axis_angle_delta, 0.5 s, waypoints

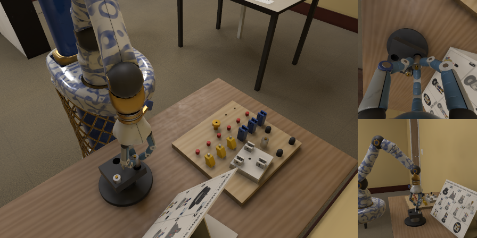R 461 -129 121, 0 -5 -100, 100 -6 0, 17, tips 0 -17 145, 13 7 144, -16 8 146. Base. Camera 873 -322 704, -54 45 -71, 66 75 -2

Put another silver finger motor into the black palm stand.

position: 0.1 0.0 -0.6; rotation: -0.91 -0.42 0.03 0.5; gripper: 0.2; thumb: 0.0 0.9 -0.4; index: -1.1 -0.7 -0.6; middle: 1.0 -0.6 -0.5
base: 0.0 0.0 0.0
